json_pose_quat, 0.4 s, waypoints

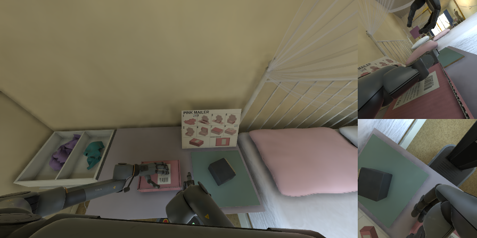R 294 -45 968, 90 -5 -44, -44 -20 -87, 31, tips 15 13 124, 25 61 125, 6 60 124, -14 62 121. L 356 138 824, 7 -44 -89, -28 85 -44, 20, tips 101 -69 63, 29 -104 124, 6 -107 124, -18 -105 121. Base. Head 3 48. Camera 129 4 1597, 67 3 -74, 5 -100 0
{"right": {"position": [0.294, -0.045, 0.968], "rotation": [0.318, -0.649, 0.547, -0.422], "gripper": 0.031, "thumb": [0.015, 0.013, 0.124], "index": [0.025, 0.061, 0.125], "middle": [0.006, 0.060, 0.124], "ring": [-0.014, 0.062, 0.121]}, "left": {"position": [0.356, 0.138, 0.824], "rotation": [0.002, -0.146, 0.962, -0.230], "gripper": 0.020, "thumb": [0.101, -0.069, 0.063], "index": [0.029, -0.104, 0.124], "middle": [0.006, -0.107, 0.124], "ring": [-0.018, -0.105, 0.121]}, "base": [0.000, 0.000, 0.000], "head": [0.052, 0.839]}

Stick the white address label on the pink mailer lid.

{"right": {"thumb": [0.015, 0.012, 0.124], "ring": [-0.014, 0.063, 0.121]}, "left": {"position": [0.360, 0.139, 0.824], "rotation": [0.003, -0.146, 0.963, -0.226], "thumb": [0.102, -0.069, 0.064]}, "head": [0.055, 0.838]}
